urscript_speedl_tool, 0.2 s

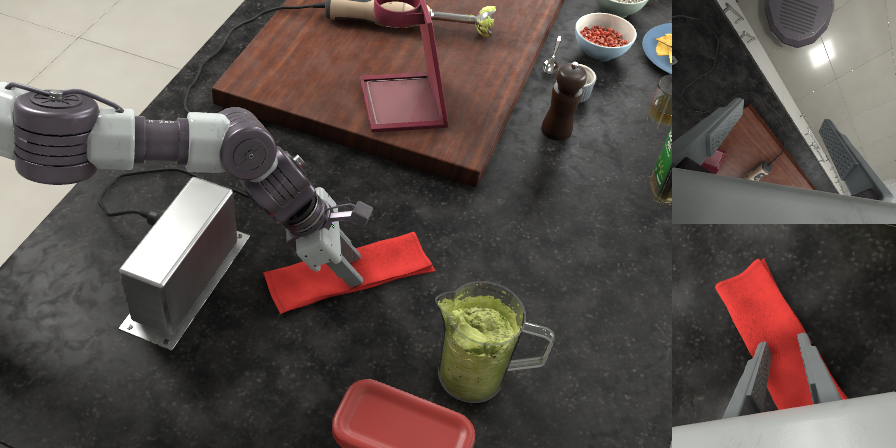R 54 1017 822, 51 86 3, 5 0 -100, 36. L -360 708 1265, 0 100 0, -36 0 93, 104. Camera 1025, 2 74 67, 100 -2 0

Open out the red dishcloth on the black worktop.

speedl(in_tool([-0.041, 0.065, -0.023, -0.31, -0.07, 0.51]), a=5) # right
rq_move(168) # right
speedl(in_tool([0.000, 0.000, 0.000, 0.00, 0.00, 0.00]), a=5) # left
rq_move(0) # left
